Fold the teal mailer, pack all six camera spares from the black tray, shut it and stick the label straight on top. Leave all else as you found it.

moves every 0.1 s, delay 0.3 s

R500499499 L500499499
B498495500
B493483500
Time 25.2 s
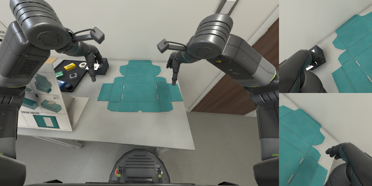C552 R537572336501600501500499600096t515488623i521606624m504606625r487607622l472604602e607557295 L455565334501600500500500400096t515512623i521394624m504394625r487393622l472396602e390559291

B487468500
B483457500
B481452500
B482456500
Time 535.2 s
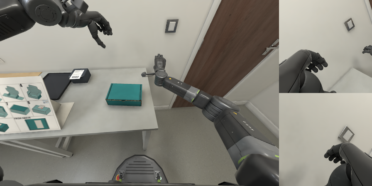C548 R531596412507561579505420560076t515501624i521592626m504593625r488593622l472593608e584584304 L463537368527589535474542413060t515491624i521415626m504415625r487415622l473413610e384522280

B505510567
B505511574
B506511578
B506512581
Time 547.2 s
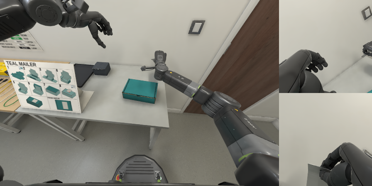C548 R530587415508559580505420559000t515540623i520551625m504552624r488550621l473551609e583580306 L463537368527589535474542413060t515491624i521415626m504415625r487415622l473413610e384522280

hold
hold
hold
hold
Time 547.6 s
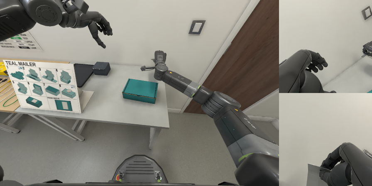C548 R530587415508560580505420559000t515540623i520551625m504552624r488550621l473551609e583580306 L463537368527589535474542413060t515491624i521415626m504415625r487415622l473413610e384522280

R496499488502499502500 L504507501499503502500
R492499475503497504500 L508515502498506504500t500498500i500502500m500502500r500502500l500502500
R489501466504496505500 L512522504496509506500t500495500m500501500
R488501464505496505500e514513488 L513524505496511506500t500499500m500501500l500501500
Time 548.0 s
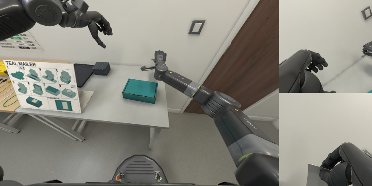C548 R530586415508559580505420559000t515540623i520551625m504552624r488550621l473551609e583580306 L463537368527589535474542413060t515491624i521415626m504415625r487415622l473413610e384522280

R486502462505495506500 L515528506495512507500
R485502461505495507500 L515531506495513508500t500499500i500503500m500503500r500503500l500501500
R485503460505495507500 L517534506495514509500t500496500i500502500m500501500l500503500
R484503461505495506500e507516486 L518536507495515509500t501488499i500505500m500502500e518509521
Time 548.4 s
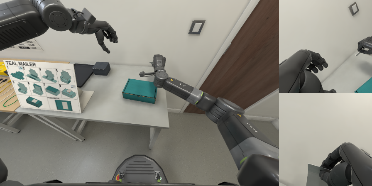C548 R525586402500555584508416554000t515540623i520551625m504552624r488550621l473551609e588585302 L467546369524593527460535415056t515488624i521417626m504417625r487416622l473415610e387524284

R485503462505495506500e505514488 L519537507495515509500t500498500i500502500e522509523
R485503465505496506500e503513489 L519537507494515509500t499500500i500502500m500503500r500503500
R486504468504496505500 L519538507494515510500t499503500i500501500m500503500l500502500
R487504473504497504500 L519537508494515510500
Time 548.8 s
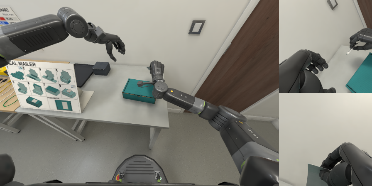C548 R518588385488548587512414549000t515540623i520551625m504552624r488550621l473551609e593593295 L474563372516598514438521425046t516481624i521421626m504419625r487419622l473418610e395529294

R490505477503498503500 L518536507495515509500
R490507480502498503500 L516535507495515509500t500498500i500503500m500502500r500503500
R491508482502497503500 L514533506495514508500t500497500m500501500l500504500
R491510483502498503500e498508494 L514530506496512508500t501486498i500508499m500504499
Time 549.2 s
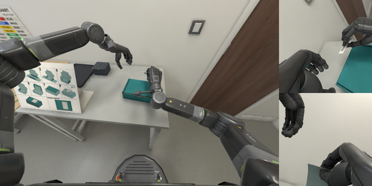C548 R512590374482542589515412545000t515540623i520551625m504552623r488550621l473551609e592598291 L481578375505600503422506438047t515484624i521422626m504422625r487422622l473419610e406535304

R492512485502498502500 L514527505496511507500t501500500i500501500m499500500l500502500
R492511487502498502500 L513524504497510506500t501491499i500506499m500504500l500501500
R494511489 L510520503497508505500t500505501i500498500m500501500
R496507492501499501500 L507515502498506504500i500498500m500501500
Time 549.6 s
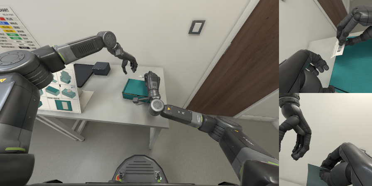C548 R509593368478540589517412544000t515540623i520551625m504552623r488550621l473551609e592601289 L485590378495600498413494451035t515476623i521428625m504424625r488424622l473423610e415540309

L504507500
R499501498 L502502499
hold
hold
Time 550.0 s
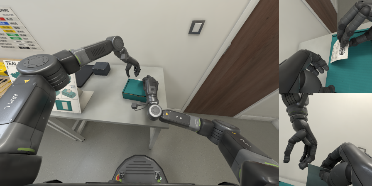C548 R507597364475538589518411542000t515540623i520551625m504552623r488550621l473551609e591604286 L488598379488599494409487461038t515479624i521427625m504426625r488424622l473423610e425545313

hold
hold
L498499500
Le502496501
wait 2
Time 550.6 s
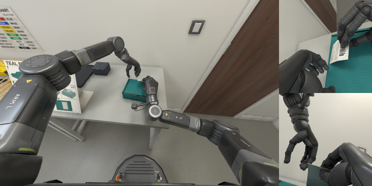C548 R507598364475538589518411542000t515540623i520551625m504552623r488550621l473551609e591604286 L489598379488599494409487462040t515480624i521426625m504426625r488424622l473423610e426545313

R500498499
hold
hold
R501499498500498499500
R501500497500497499500
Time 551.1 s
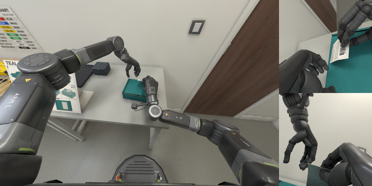C548 R507597364475538589518411542000t515540623i520551625m504552623r488550621l473550609e591604286 L488598379488599494409487462040t515480624i521426625m504426625r488425622l473423610e426544313

R501501497499496499500
R500501498499497499500
hold
hold
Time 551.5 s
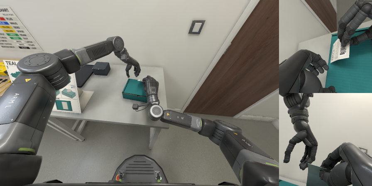C548 R507597364474538589516411543000t515540623i520551625m504552623r488550621l473551609e592604286 L488598379488599494409487461040t515480624i521426625m504426625r488425622l473423610e426544313

hold
hold
R500500498
R500501498
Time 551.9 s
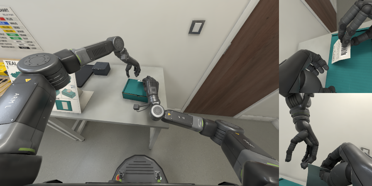C548 R507598364472539588514411544000t515540623i520551625m504552623r488550621l473551609e593603286 L488598379488599494409487461040t515480624i521426625m504426625r488425622l473423610e426544313

R499501499
R499501499
R499501498
R500502496
R499503495
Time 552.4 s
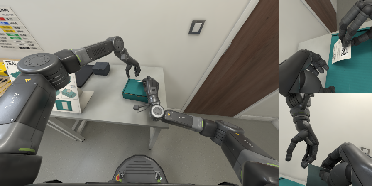C548 R507599364472539588514411544000t515540623i520551625m504552623r488550621l473551609e593603286 L488598379488599494409487461040t515480624i521426625m504426625r488425622l473423610e426544313

R499505495
R499506495
R499507494
R499507494e500501499
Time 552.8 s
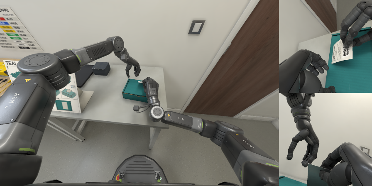C548 R507600362472539588514411544000t515540623i520551625m504552623r488550621l473550609e593604285 L488598379488599494409487461040t515480624i521426625m504426625r488425622l473423610e426544313

R499506495
R499505496
R499505495
R499504496
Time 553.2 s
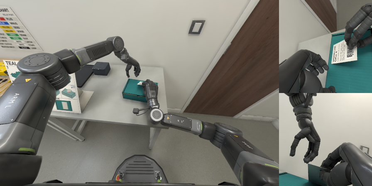C548 R506603361472539588514411544000t515540623i520551625m504552623r488550621l473550609e593605284 L488598379488599494409487461040t515480624i521426625m504426625r488425622l473423610e426544313

R499503497
R499503498
hold
hold
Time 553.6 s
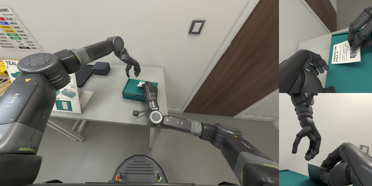C548 R506605359472539588514411544000t515540623i520551625m504552623r488550621l473551609e593606283 L488598379488599494409487461040t515480624i521426625m504426625r488425622l473423610e426544313

R500499499
hold
hold
L507501498500505499500
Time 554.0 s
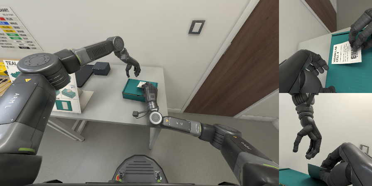C548 R506606359472539588514411544000t515540623i520551625m504552623r488550621l473551609e593606283 L488598379488599494409487461040t515480624i521426625m504426625r488425622l473423610e426544313

L515503497501510497500
L521505496501514495500
L523506496501514495500
L523508496501515495500
L523508496501515495500
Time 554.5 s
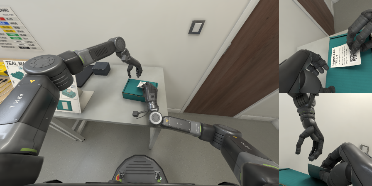C548 R506606359472539588514411544000t515540623i520551625m504552623r488550621l473551609e593606283 L493599379491600496405490472040t515480624i521426625m504426625r487425622l473423610e429547314

L521509496501514495500
L520509496501511496500
L516509496501508497500
L512509497501506498500
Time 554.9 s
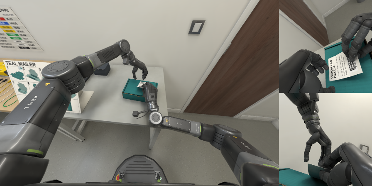C548 R506606359472539588514411544000t515540623i520551625m504552623r488550621l473550609e593606283 L501602378497600498401496489040t515480624i521426625m504426625r487425622l473423610e435551315

L508510498
R500500499 L506509498
R500501499 L503509497
R499502499 L502508497
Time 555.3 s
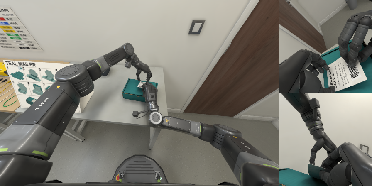C548 R506606359472539588514411544000t515540623i520551625m504552623r488550621l473551609e592606283 L507606377500600500400500500040t515480624i521426625m504426625r487425622l473423610e443555316

R499501499 L501507498
R499501499 L500504499
L500503499
hold
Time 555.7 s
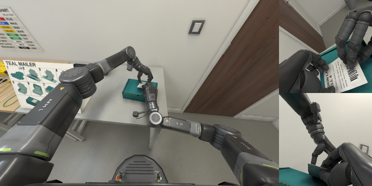C548 R506607359472539588514411544000t515540623i520551625m504552623r488550621l473550609e592607282 L509611377500600500400500501040t515480624i521426625m504426625r487425622l473423610e445558315

R499498499 L500501499
L499501498
hold
hold
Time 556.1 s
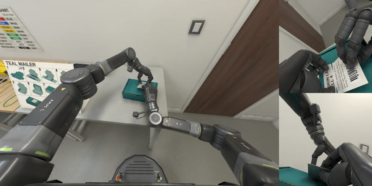C548 R506607359472539588514411544000t515540623i520551625m504552623r488550621l473551609e592607282 L509612377500600500400500501040t515480624i521426625m504426625r487425622l473423610e445559315

hold
Li500499501m500500501
hold
R498498499 Lt500500501
Lt499500500i500498500
hold
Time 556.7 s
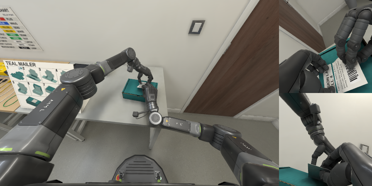C548 R506607359472539588514411544000t515540623i520551625m504552623r488550621l473551609e592607282 L509612377501600500400501500040t515481624i521427626m504426625r487425622l473423610e444559315

hold
R498498499t501503499i500497499m500499499
R499497499t501500500i500499500m500499500
R499496500t500499500i500501500m500501500r500501500l500501500
R499496500t500499500i500502500m500502500r500502500l500502500 Lt501500500
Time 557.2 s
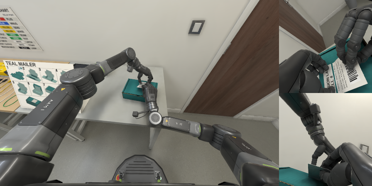C548 R506607359472539588514411544000t515540623i520551625m504552623r488550621l473551609e592607282 L509612377501600500400501500040t515481624i521426626m504426625r487425622l473423610e444559315

R500496500t501498500i500503500m500503500r500503500l500503500 Lm500499500
R500496500t501497500i500504500m500504500r500504500l500504500
R500497498t502491500i500510500m500509501r500511500l500510500
R498498495t502490500i500510500m500508501r500509500l499512500
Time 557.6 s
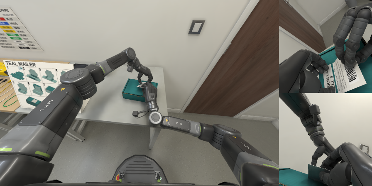C548 R506606360472539588514411544000t514538624i521552625m504553623r488551621l473551609e592607283 L509612377501600500400501501040t515481624i521425626m504426625r487425622l473423610e444559315

R498499492t502491500m500506501r500508501l500510500
R497499490m500503501r500504501l500506500
R497499489t502499500 Lt499500500
R497498488t502500500
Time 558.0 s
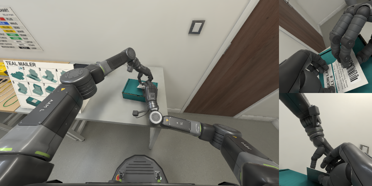C548 R506605359472539588514411544018t514528624i521561625m504561624r487561621l473561609e592607283 L509612377501600500400501501040t515480624i521425626m504426625r488425622l473423610e444559315

R497497487t503502500e500501499
R496497486t503503500e500501499
R496496485t503504500e500501498 Li500500499
R496495484t503504500
